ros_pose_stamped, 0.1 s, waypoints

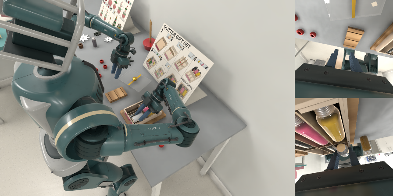R 295 -41 59, -76 0 -65, 0 -100 0, 29. L 294 224 131, -42 0 -91, 0 -100 0, 35. Base. Camera 55 -528 868, 32 54 -78, 86 -51 0
right_pose: {position: {x: 0.2953, y: -0.0412, z: 0.0590}, orientation: {x: -0.910, y: -0.002, z: 0.416, w: 0.000}}
right_gripper: {position: 0.0294}
left_pose: {position: {x: 0.2939, y: 0.2238, z: 0.1312}, orientation: {x: 0.977, y: 0.000, z: -0.214, w: 0.001}}
left_gripper: {position: 0.0353}
base: {forward: 0.0000, left: 0.0000, turn_left: 0.000}

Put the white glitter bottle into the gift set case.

right_pose: {position: {x: 0.2953, y: -0.0412, z: 0.0578}, orientation: {x: -0.910, y: -0.002, z: 0.415, w: 0.000}}
right_gripper: {position: 0.0244}
left_pose: {position: {x: 0.2940, y: 0.2229, z: 0.1309}, orientation: {x: 0.977, y: 0.000, z: -0.214, w: 0.001}}
base: {forward: 0.0003, left: -0.0003, turn_left: 0.000}
